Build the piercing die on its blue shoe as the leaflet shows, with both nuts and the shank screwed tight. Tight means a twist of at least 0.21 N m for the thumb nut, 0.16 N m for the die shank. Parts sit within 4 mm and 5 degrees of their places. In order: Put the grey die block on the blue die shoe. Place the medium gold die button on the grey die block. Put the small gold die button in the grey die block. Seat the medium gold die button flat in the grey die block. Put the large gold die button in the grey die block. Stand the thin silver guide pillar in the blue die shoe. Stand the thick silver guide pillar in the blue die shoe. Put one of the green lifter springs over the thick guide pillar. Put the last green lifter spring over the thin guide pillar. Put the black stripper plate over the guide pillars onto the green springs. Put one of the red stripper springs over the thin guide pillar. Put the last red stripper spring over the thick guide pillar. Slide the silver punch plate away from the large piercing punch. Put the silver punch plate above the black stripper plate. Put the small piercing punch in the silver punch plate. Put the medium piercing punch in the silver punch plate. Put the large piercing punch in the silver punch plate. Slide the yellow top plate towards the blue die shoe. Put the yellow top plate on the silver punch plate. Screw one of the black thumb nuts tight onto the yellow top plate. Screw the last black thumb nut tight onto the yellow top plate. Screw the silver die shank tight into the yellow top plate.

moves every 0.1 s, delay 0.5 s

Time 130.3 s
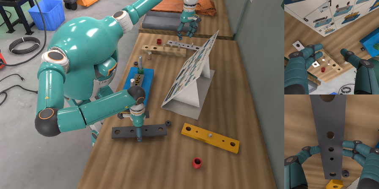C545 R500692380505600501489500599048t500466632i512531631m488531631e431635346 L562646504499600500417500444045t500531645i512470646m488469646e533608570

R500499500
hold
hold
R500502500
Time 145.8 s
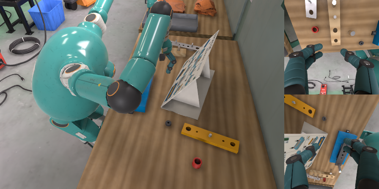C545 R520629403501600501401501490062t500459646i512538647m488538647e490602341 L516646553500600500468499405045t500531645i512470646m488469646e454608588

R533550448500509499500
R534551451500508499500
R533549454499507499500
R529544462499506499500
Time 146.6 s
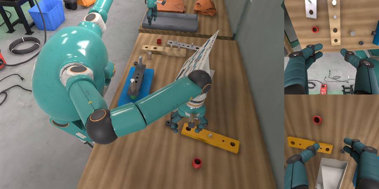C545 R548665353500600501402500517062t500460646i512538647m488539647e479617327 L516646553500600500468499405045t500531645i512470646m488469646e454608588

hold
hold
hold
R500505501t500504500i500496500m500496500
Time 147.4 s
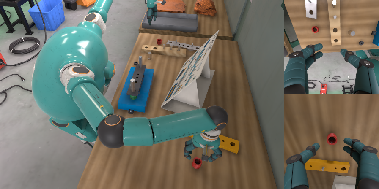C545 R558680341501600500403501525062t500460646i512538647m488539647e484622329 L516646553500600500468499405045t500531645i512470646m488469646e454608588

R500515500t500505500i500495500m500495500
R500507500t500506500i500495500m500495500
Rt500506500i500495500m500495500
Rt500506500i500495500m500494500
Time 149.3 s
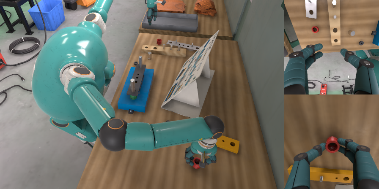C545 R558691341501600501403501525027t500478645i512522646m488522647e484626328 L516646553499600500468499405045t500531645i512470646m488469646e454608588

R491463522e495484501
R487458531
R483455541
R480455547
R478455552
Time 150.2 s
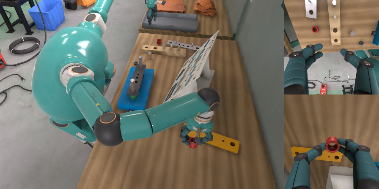C545 R551667358502600501403501525027t500478645i512523646m488522647e482617329 L516646553499600500468500405045t500531645i512470646m488469646e454608588

R476469558e523485526
R476477557e523486528
R476485557e522486530
R476493557e521487532
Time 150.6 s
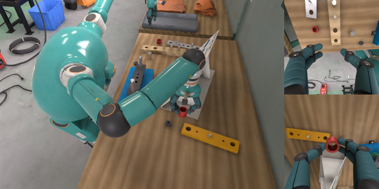C545 R541650379501600500403501525027t500478645i512522646m488522647e486612332 L516646553499600500468500405045t500531645i512470646m488469646e454608588

R475498557e520488534
R475500556e520489538
R475500556e519489542
R476500557e516488544
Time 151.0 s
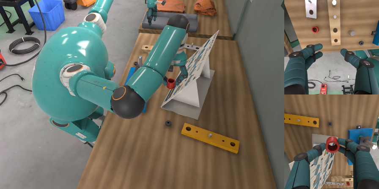C545 R529636406501600500403501525027t500478645i512522646m488522647e497603347 L516646553499600500468500405045t500531645i512470646m488469646e454608588

R476500556e513488548
R476499555e510489549
R477500553e506489549
R479500547e502490544
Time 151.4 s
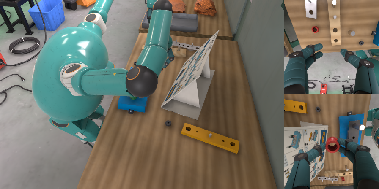C545 R520635428501600500403501525027t500478645i512522646m488522647e504599359 L516646553499600500468500405045t500531645i512470646m488469646e454608588

R482502539e500494537
R487505530e500498528
R491509521e500500520
R495511512
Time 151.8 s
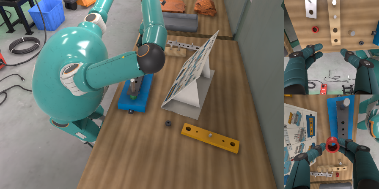C545 R508635455500600500403500525027t500478645i512522646m488522647e510593385 L516646553499600500468500405045t500531645i512470646m488469646e454608588

R497510505
R499506502
hold
hold
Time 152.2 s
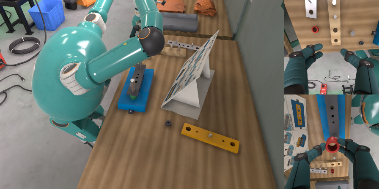C545 R501636470500600500403500525027t500478645i512522646m488522647e510591397 L516647553499600500468500405045t500531645i512470646m488469646e454608588

hold
R500504500
R500510500
R500516499500500501500
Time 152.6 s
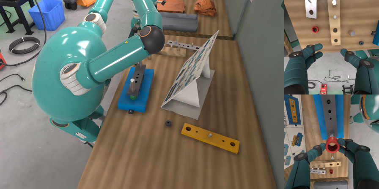C545 R500640473500600500403500525027t500478645i512522646m488522647e511592400 L516646553499600500468500405045t500531645i512470646m488469646e454608588

R500520499
R500519499
R500516500
R500516500
R500517500
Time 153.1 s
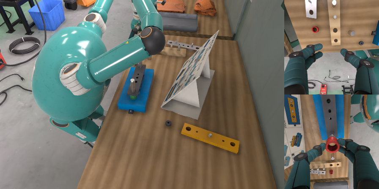C545 R500643473500600500403500525027t500478645i512522646m488522647e512595400 L516646553499600500468499405045t500531645i512470646m488469646e454608588

R500522500e503507501
R500527500
R500526500
R500523500
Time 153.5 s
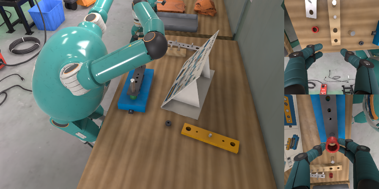C545 R500651473499600500403499525027t500478645i512522646m488522647e514599400 L516646553499600500468499405045t500531645i512470646m488469646e454608588

R499517500
R500512500
R500506500
hold
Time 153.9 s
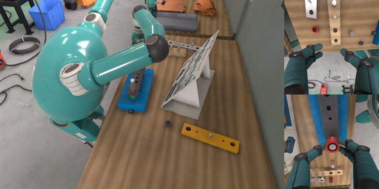C545 R500661473499600500403499525027t500478645i512522646m488522647e516603400 L516646553500600500468499405045t500531645i512470646m488469646e454608588

hold
R500498500t500510497i500492498m500491497 L502504502t500505500i500495500m500495500
Rt500503499i500497499m500497499 L504509505t500508500i500492500m500492500
R500498500t500499500i500501500m500501500 L507517510
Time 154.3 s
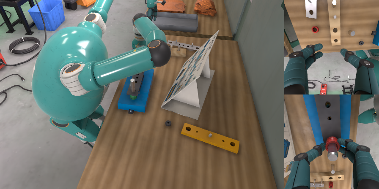C545 R500668473499600500403499525027t500478645i512522646m488522647e517606400 L516646553499600500468499405045t500531645i512470646m488469646e454608588

Rt500498500i500502500m500502500 L510525514
Rt500497500i500504500m500503500 L515534519
R500499500t500496500i500504500m500504500 L519540524
R501495500t500492500i500507500m500507500 L520543525
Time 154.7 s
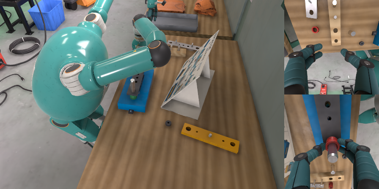C545 R500668473499600500403499525027t500478645i512522646m488522647e517606400 L517648554499600500468499405049t500533645i512468646m488467646e454608588

R501489500t500494500i500505500m500505500 L519541524
R500478499 L516536521
R500469498e493482496 L512529516
R501464491500502500500e492480488 L508520511
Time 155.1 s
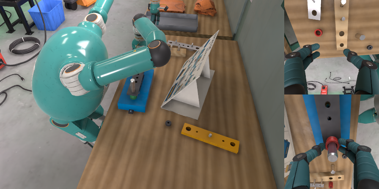C545 R500668473499600500403499525033t500475646i512525646m488525647e517606400 L522660561499600499468499405060t500539645i512462646m488462646e454610589

R502465481500504500500e492482479 L504512507
R504473469500507500500 L502505503
R506484459500510500500
R509492449500512500500
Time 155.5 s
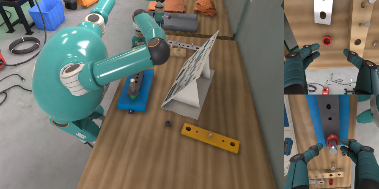C545 R500659473499600500403499525045t500469646i512531647m488530647e515601399 L530678571499600499468499405060t500539645i512462646m488461646e459614589

R512497442499513500500e486502442
R516500439499514500500e481505440
R518500440499515500500e477507443
R521500442500515501500e475511447
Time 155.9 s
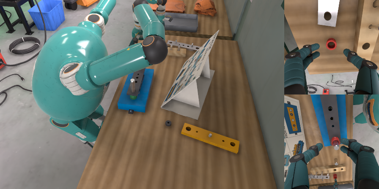C545 R501647463500600501405500532045t500468646i512531647m488530647e513596391 L532681573499600499468499405060t500539645i512462646m488461646e459615589

R524500443499514500500e473511453
R527501444499514500500e472509460
R529501445499515500500
R532503447499515499500
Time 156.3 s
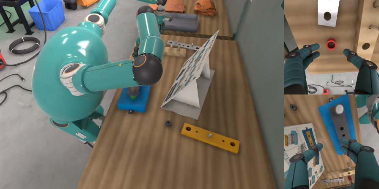C545 R508646435500600501415500553045t500468646i512531647m488530647e504598360 L532681573500600499468499405060t500539645i512462646m488461646e459615589

R535509449499514500500
R537518451499514500500
R536527455499513499500
R532533463499511499500
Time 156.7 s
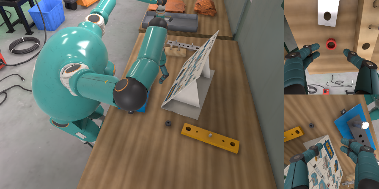C545 R520646410500600502429499571045t500468646i512531647m488530647e492603342 L532681573500600499468499405060t500539645i512462646m488461646e459615589

R526533471499508499500
R518526481500506499500e500506498
R511516490500504499500
R506507496 L500500500
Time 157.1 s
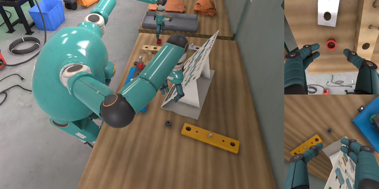C545 R533652391500600501444499583045t500468646i512531647m488530647e487608335 L532681573500600499468499405060t500539645i512462646m488461646e459615589

hold
hold
hold
hold
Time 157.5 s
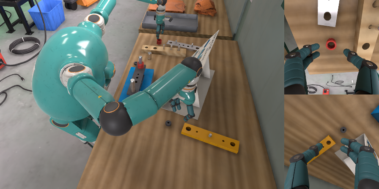C545 R544665380501600501454499589045t500468646i512531647m488530647e486613332 L532681573500600499468499405060t500539645i512462646m488461646e459615589

L500503500t500496500i500504500m500504500
L500507500t500495500i500505500m500505500
L500513500
L501516500t500495500i500505500m500505500
L501518500500500501500t500495500i500504500m500505500
L500518500i500504500
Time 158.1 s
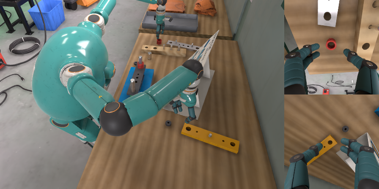C545 R544665379501600501454500589045t500468646i512531647m488530647e486613332 L532681573500600499468499405060t500539645i512462646m488461646e459615589

L500514500t500495500i500504500m500504500
L500509500t500496500i500504500m500504500
L500504500t500496500i500504500m500504500
Lt500496500i500504500m500504500
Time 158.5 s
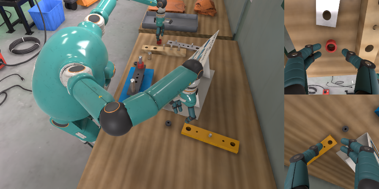C545 R544665380501600501454500589045t500468646i512531647m488530647e486613332 L532687573499600499468499405049t500534645i512467646m488467646e461616589

Lt500496500i500504500m500504500
Lt500496500i500504500m500504500
L500500500t500496500i500504500m500504500
Lt500496500i500504500m500504500
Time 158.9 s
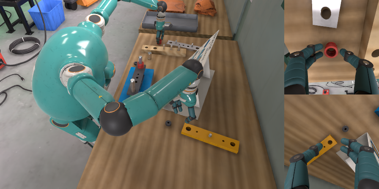C545 R544665380501600501454500589045t500468646i512531647m488530647e486613332 L532692573499600499468499405041t500529645i512471646m488471646e462617589

Lt500501500i500501500m500499500
Lt500496498i500502499m500503499
Lt500491497i500506498m500506498
Lt500486495i500509497m500510497
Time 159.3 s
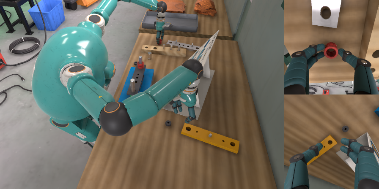C545 R544665380501600501454500589045t500468646i512531647m488530647e486613332 L532693573499600499468499405031t500524645i512476646m488476646e462618589

Lt500488496
Li500509498
hold
L500496499
L499491498
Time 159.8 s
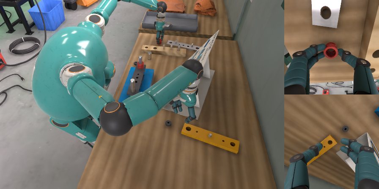C545 R544665380501600501454500589045t500468646i512531647m488530647e486613332 L532693573499600499468499405028t500522645i512477646m488477646e462618589

L498482493
L496474487
L494465478
L492459469e496488498
L489457460
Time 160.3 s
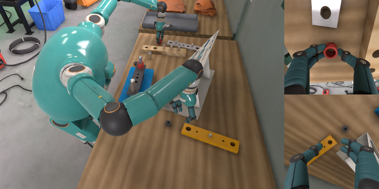C545 R544665380501600501454500589045t500468646i512531647m488530647e486613332 L532692573499600499468499405027t500522645i512477646m488477646e462617589

L487456452
L486456446
L485456443
L484457442499500500500e521484486
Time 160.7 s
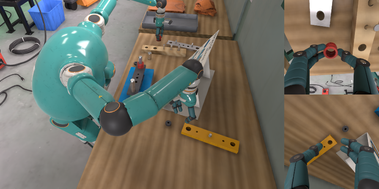C545 R544665380501600501454500589045t500468646i512531647m488530647e486613333 L530681567499600499468499405027t500522645i512477646m488477646e460615589

L484457441e524479481
L484461441
L484467442
L484475442
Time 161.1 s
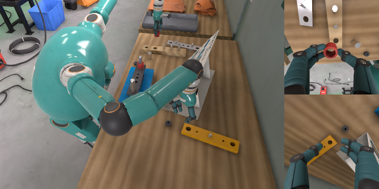C545 R544665380501600501454500589045t500468646i512531647m488530647e486613332 L525662547499600500468500405027t500522645i512477646m488477646e462610586

L484484442
L484492442e527481464
L484497442e524481463
L484499442e524483459
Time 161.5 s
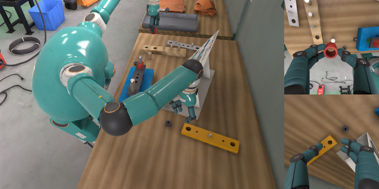C545 R544665379501600501454500589045t500468646i512531647m488530647e486613332 L517642519500600500468500405027t500522645i512477646m488477646e476600576

L483500442e522484455
L484500442e519485452
L484500442e516486449
L484499442e512487447
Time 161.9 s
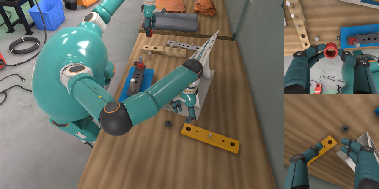C545 R544665380501600501454500589045t500468646i512531647m488530647e486613333 L511636497499600500468500405027t500522645i512477646m488477646e485594565

L484500443e508489446
L484500444e505491446
L484500446e501493447
L486500453e498495454
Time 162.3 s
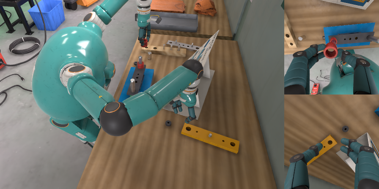C545 R544665380501600501454500589045t500468646i512531647m488530647e486613333 L503636468499600500468500405027t500522645i512477646m488477646e496585539

L489502461e497498462
L492505471t500489497i500510497
L495510479
L497511488
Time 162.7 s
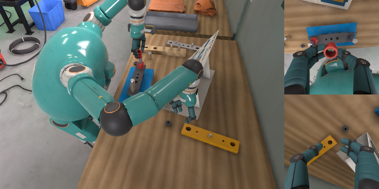C545 R544665380501600501454500589045t500468646i512531647m488530647e486613332 L497636447499600500468500405027t500522645i512477646m488477646e499582521

L498509494
L499505499
hold
hold
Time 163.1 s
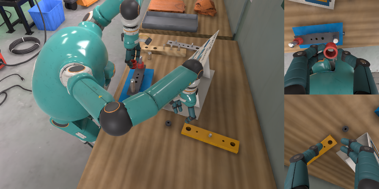C545 R544665379501600501454500589045t500468646i512531647m488530647e486613333 L491638428499600500468500405027t500522645i512477646m488477646e498581501

L500500500
L500501500
L500505500
L500509500500500499500
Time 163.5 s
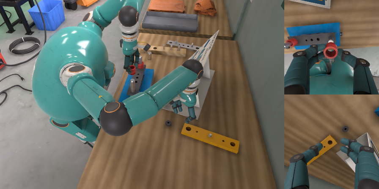C545 R544665380501600501454500589045t500468646i512531647m488530647e486613333 L490641426499600500468499405027t500522645i512477646m488477646e498582500

L501516500
L501520500501500498500
L500520500
L500517500
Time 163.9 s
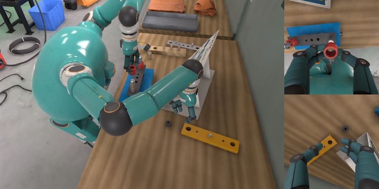C545 R544665380501600501454500589045t500468646i512531647m488530647e486613333 L490642426499600500468499405027t500522645i512477646m488477646e499582500

L500516500
L500516500
L499521500
L500527500e504508496
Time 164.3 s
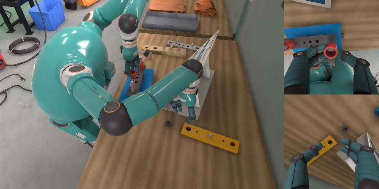C545 R544665379501600501454500589045t500468646i512531647m488530647e486613333 L491650426501600500468501405027t500522645i512477646m488477646e500585499

L500527500
L500523500
L500517500
L500512500
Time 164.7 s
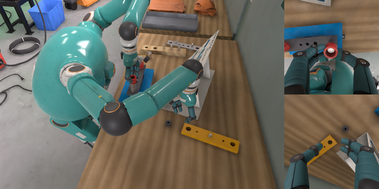C545 R544665380501600501454500589045t500468646i512531647m488530647e486613332 L491658426501600500468501405027t500522645i512477646m488477646e502588498

L500506500
hold
hold
L500499500t500492498i500508498m500507499
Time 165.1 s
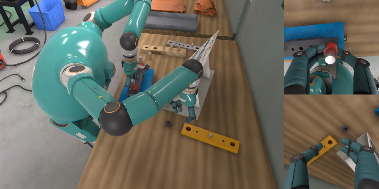C545 R544665380501600501454500589045t500468646i512531647m488530647e486613332 L491667426501600501468501405027t500522645i512477646m488477646e503591496

L500498500t500497499i500503499m500502499
Lt500501500i500499500m500499500
Lt500502500i500498500m500498500
Lt500503500i500496500m500497500
L500498500t500504500i500496500m500496500
